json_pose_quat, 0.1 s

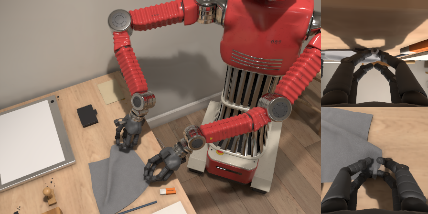R 565 -443 645, 39 -32 -86, -64 -77 -1, 10, tips 18 -13 147, 18 13 147, -18 12 147, -18 -12 146. L 673 -273 649, 59 -56 -58, 69 72 1, 7, tips 18 10 149, 18 -13 148, -18 -10 147, -18 7 147. Camera 1215 30 1793, -59 -26 -76, -35 93 -4
{"right": {"position": [0.565, -0.443, 0.645], "rotation": [0.085, 0.908, -0.328, 0.247], "gripper": 0.010, "thumb": [0.018, -0.013, 0.147], "index": [0.018, 0.013, 0.147], "middle": [-0.018, 0.012, 0.147], "ring": [-0.018, -0.012, 0.146]}, "left": {"position": [0.673, -0.273, 0.649], "rotation": [0.424, 0.331, 0.826, -0.167], "gripper": 0.007, "thumb": [0.018, 0.010, 0.149], "index": [0.018, -0.013, 0.148], "middle": [-0.018, -0.010, 0.147], "ring": [-0.018, 0.007, 0.147]}}

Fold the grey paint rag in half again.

{"right": {"position": [0.566, -0.441, 0.644], "gripper": 0.000, "thumb": [0.018, -0.007, 0.147], "index": [0.018, 0.008, 0.147], "middle": [-0.018, 0.006, 0.146], "ring": [-0.018, -0.007, 0.146]}, "left": {"position": [0.673, -0.273, 0.646], "rotation": [0.423, 0.331, 0.827, -0.166], "gripper": 0.000, "thumb": [0.018, 0.008, 0.146], "index": [0.018, -0.011, 0.147], "middle": [-0.018, -0.004, 0.147], "ring": [-0.018, 0.001, 0.147]}}
